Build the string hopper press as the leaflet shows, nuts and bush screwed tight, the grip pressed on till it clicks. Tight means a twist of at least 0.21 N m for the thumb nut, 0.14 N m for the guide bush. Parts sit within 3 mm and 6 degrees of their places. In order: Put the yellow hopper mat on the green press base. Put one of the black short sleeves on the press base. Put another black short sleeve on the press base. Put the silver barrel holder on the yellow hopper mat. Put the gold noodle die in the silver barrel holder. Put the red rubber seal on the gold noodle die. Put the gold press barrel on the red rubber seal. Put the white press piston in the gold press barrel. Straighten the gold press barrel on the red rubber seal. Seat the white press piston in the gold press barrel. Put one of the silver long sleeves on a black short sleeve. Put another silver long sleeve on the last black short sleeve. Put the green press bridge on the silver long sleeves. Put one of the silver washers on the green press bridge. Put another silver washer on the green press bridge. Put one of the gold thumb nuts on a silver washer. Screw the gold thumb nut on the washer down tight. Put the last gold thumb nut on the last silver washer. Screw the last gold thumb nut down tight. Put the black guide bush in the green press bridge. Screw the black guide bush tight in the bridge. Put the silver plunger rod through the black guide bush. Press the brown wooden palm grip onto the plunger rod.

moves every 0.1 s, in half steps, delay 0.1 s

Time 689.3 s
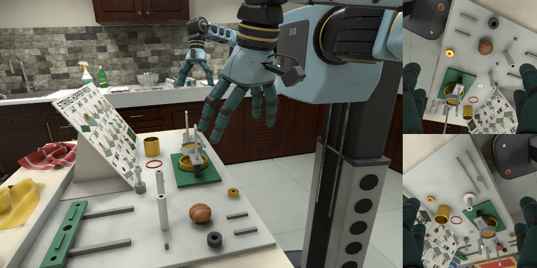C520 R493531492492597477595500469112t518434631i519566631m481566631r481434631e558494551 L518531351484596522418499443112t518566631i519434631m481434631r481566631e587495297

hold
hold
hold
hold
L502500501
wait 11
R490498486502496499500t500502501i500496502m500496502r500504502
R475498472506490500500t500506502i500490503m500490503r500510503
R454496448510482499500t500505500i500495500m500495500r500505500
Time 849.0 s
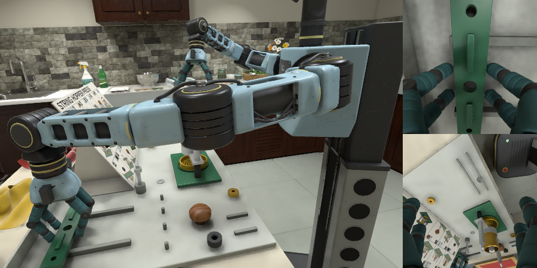C520 R493531493493597478595500468112t518434631i519566631m481566631r481434631e554510548 L426585350501600499597499522035t519525631i519474631m481474631r481526631e503524340

Lt500500499i500505500m500502500r500495500
Lt500496499i500505499m500505499r500495499
Lt500489497i500515496m500515496r500487496
Lt500483494i500523491m500524491r500478491
Lt500483494i500525490m500525490r500476491
Lm500525490
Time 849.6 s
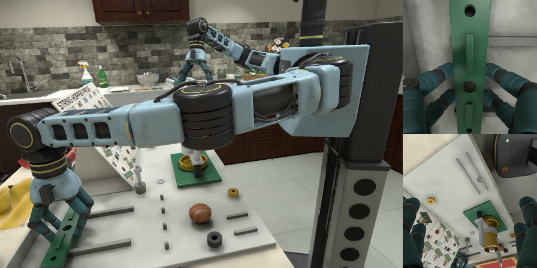C520 R493531493493597478595500468112t518434631i519566631m481566631r481434631e554510548 L426585350501600499597499522030t519523631i519476631m481476631r481523631e503524340

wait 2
L502492501
L502484501
L502474501
L504468501
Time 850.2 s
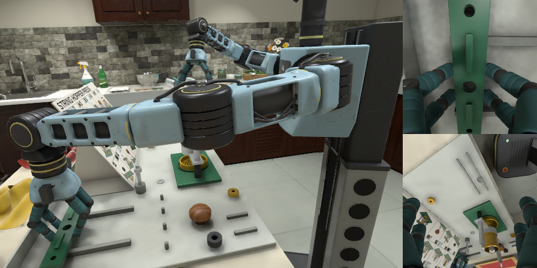C520 R493531493493597478595500468112t518434631i519566631m481566631r481434631e554510548 L426584350501600499597499522030t519522631i519476631m481476631r481523631e503524340

L504466501
L504468501
L504474501
L504482501
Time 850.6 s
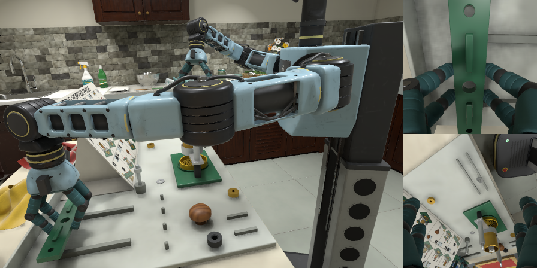C520 R493531493493597478595500468112t518434631i519566631m481566631r481434631e554510548 L426579350501600499597499522030t519522631i519476631m481476631r481523631e503522339

hold
hold
L502496501
hold
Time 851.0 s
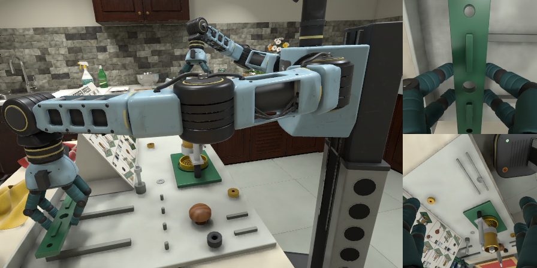C520 R493531493493597478595500468112t518434631i519566631m481566631r481434631e554510548 L426578350501600499597499522030t519522631i519476631m481476631r481523631e503521339

hold
hold
L515484502
L526470503
L543450506
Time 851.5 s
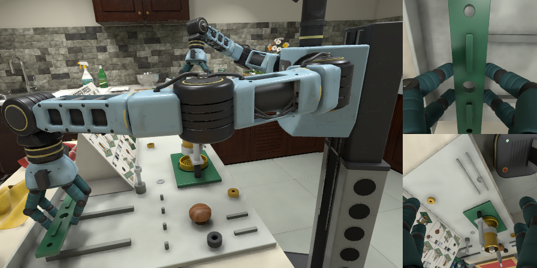C520 R493531493493597478595500468112t518434631i519566631m481566631r481434631e554510548 L426577350501600499597499522030t519522631i519476631m481476631r481523631e503521339

L557436509
L563426511
L564424513
L565422515
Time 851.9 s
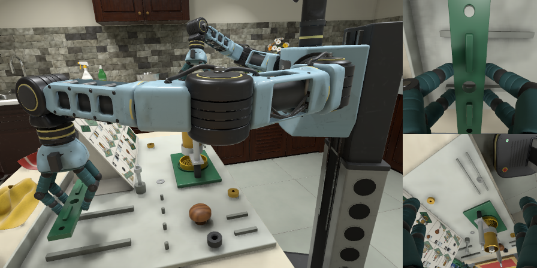C520 R493531493493597478595500468112t518434631i519566631m481566631r481434631e554510548 L436566352500600499597500522030t519522631i519476631m481476631r481523631e510517328

L567424516
L569430518
L572436521
L575442529
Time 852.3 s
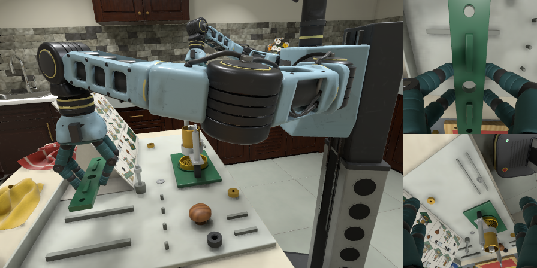C520 R493531493493597478595500468112t518434631i519566631m481566631r481434631e554510548 L446554355500600499597500522030t519522631i519476631m481476631r481523631e516514321

L577446537
L578452542
L580456546e517484487
L580460548
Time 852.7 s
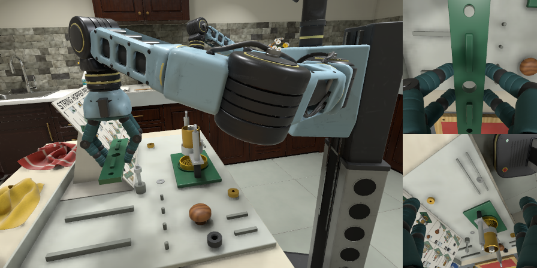C520 R493531493493597478595500468112t518434631i519566631m481566631r481434631e554510548 L457547360500600499597500522030t519522631i519476631m481476631r481523631e520513318

L580462546
L580462548
L579462551
L572466555
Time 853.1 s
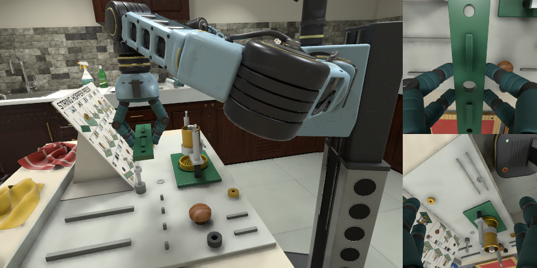C520 R493531493493597478595500468112t518434631i519566631m481566631r481434631e554510548 L470541368500600499597500522030t519522631i519476631m481476631r481523631e522510316

L563470561
L553476570
L545482579
L537490587
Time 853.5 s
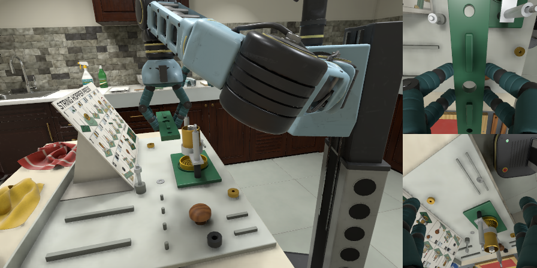C520 R493531493493597478595500468112t518434631i519566631m481566631r481434631e554510548 L482535379500600499597500522030t519522631i519476631m481477631r481523631e519508319

L530494591e456478550
L527496594
L523498595502502499500
L521498596
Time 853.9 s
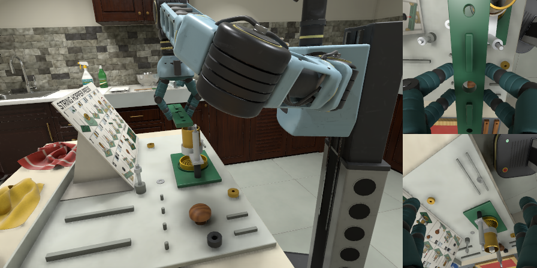C520 R493531493493597478595500468112t518434631i519566631m481566631r481434631e554510548 L486534392501600499597500522030t519522631i519476631m481477631r481523631e514505326

L521500596e461472569
L520506594e470466569
L519514588
L513524575t499485495i500525489
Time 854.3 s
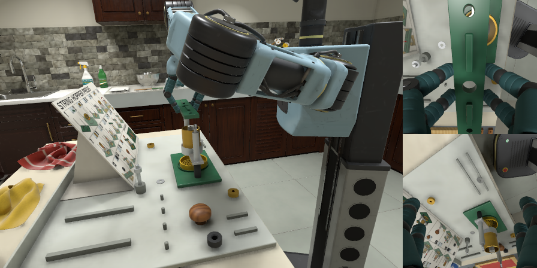C520 R493531493493597478595500468112t518434631i519566631m481566631r481434631e554510548 L489535409501600499598499522030t519522631i519476631m481477631r481523631e507501337

L511530559
L505532540
L505526526
L504516513
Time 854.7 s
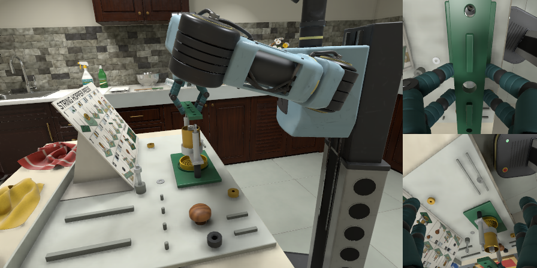C520 R493531493493597478595500468112t518434631i519566631m481566631r481434631e554511548 L490540420501600499598499522030t518523631i519477631m481477631r481523631e503500346

hold
hold
hold
L501498498
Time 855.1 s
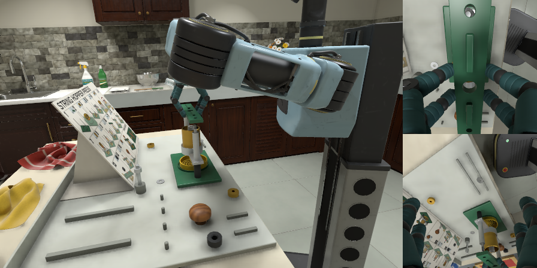C520 R493531493493597478595500468112t518434631i519566631m481566631r481434631e554511548 L490542422501600500598499522030t518523631i519477631m481477631r481523631e502501347

hold
hold
hold
L501498496
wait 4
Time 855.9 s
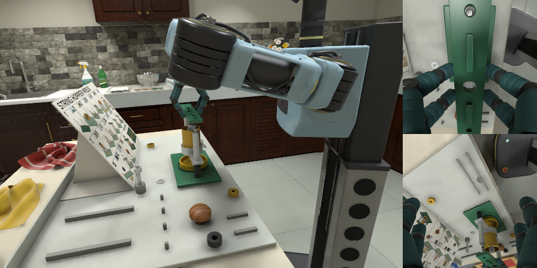C520 R493531493493597478595500468112t518434631i519566631m481566631r481434631e554511548 L490542421501600500598499522030t518523631i519477631m481477631r481523631e502501346

L502500499
hold
L500502500
L502502499
L502504499
L502504499
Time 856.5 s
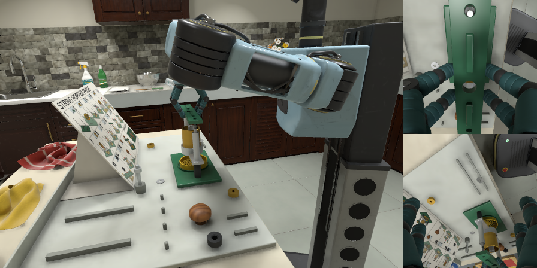C520 R493531493493597478595500468112t518434631i519566631m481566631r481434631e554511548 L490543422501600500598499522030t518523631i519477631m481477631r481523631e502501347

L502504499
L504504499
L504504499
L503504497
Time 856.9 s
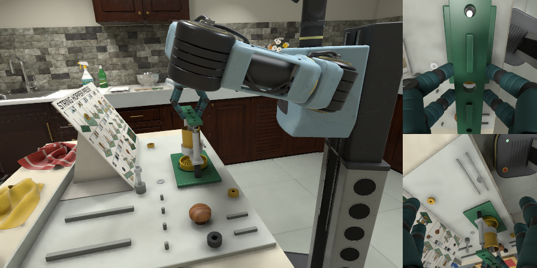C520 R493531493493597478595500468112t518434631i519566631m481566631r481434631e554511548 L490544422501600500598499521030t518523631i519477631m481477631r481523631e502502347

L501504498
L501506498
L502506499
L502506499
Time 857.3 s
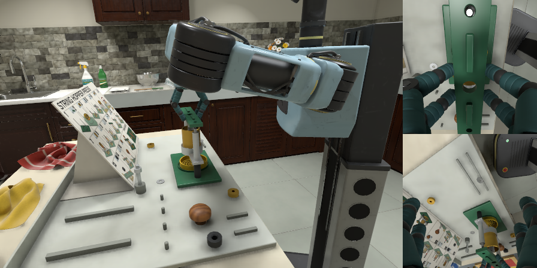C520 R493531493493597478595500468112t518434631i519566631m481566631r481434631e554511548 L490545422501600500598499522030t518523631i519477631m481477631r481523631e502502346

L502506499
L504508499
L504510499
L502510499
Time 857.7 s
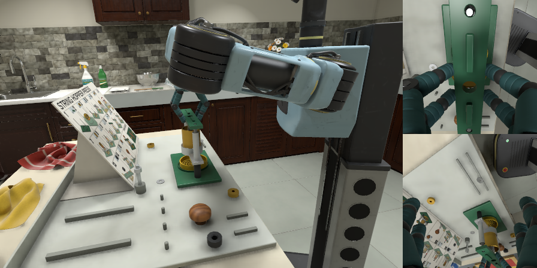C520 R493531493493597478595500468112t518434631i519566631m481566631r481434631e554511548 L490547422501600500598499522030t518523631i519477631m481477631r481523631e502503346

L502510499
L502512499
L502498499
hold
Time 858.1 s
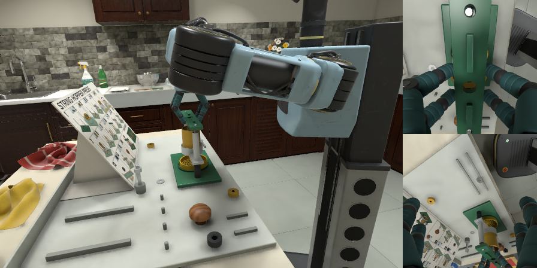C520 R493531493493597478595500468112t518434631i519566631m481566631r481434631e554511548 L490547422501600500598499522030t518523631i519477630m481477631r481523631e502503346

Lt501485496i499525491m499525490r499477491
hold
Li499524491m499525490r499477491
Li499524490m499524490r499477491
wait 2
L499498498
L499500498
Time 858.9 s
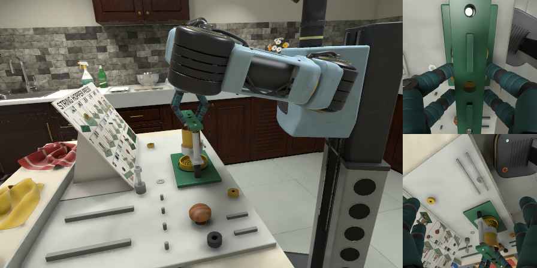C520 R493531493493597478595500468112t518434631i519566631m481566631r481434631e554511548 L490547422501600500598499521030t519523631i519477631m481477631r481523631e502503346

L499502498
L501504498
L501506498
hold
L501498498
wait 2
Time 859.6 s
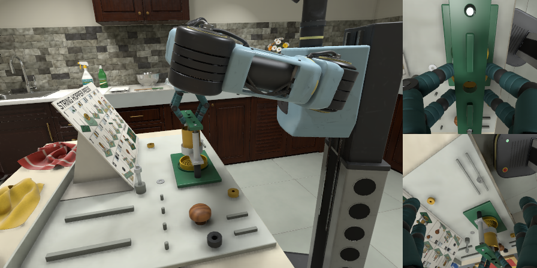C520 R493531493493597478595500468112t518434631i519566631m481566631r481434631e554511548 L490547421501600500598499521030t519523631i519477630m481477630r481523631e502503346

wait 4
L502498499
L502498501500502500500
hold
hold
L502500501
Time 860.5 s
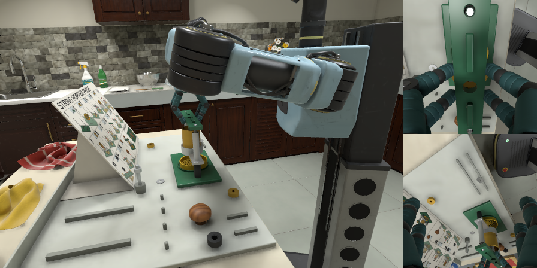C520 R493531493493597478595500468112t518434631i519566631m481566631r481434631e554511548 L490547421501600500598499521030t519523631i519477630m481477630r481523631e502503346

L502502501
L504504501
hold
L502498499
L502498501
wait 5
L502498499
L503498497
hold
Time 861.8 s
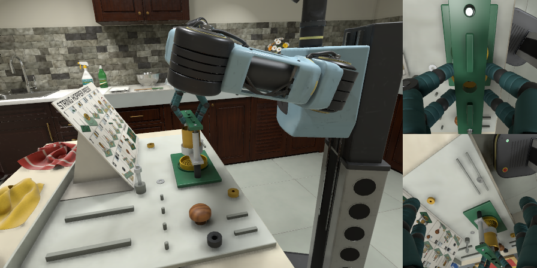C520 R493531493493597478595500468112t518434631i519566631m481566631r481434631e554511548 L490547422501600500598499521030t519523631i519477630m481477630r481523631e502503346

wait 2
L501500498
L501502498i499524491m499524491r499476491
hold
L501502498
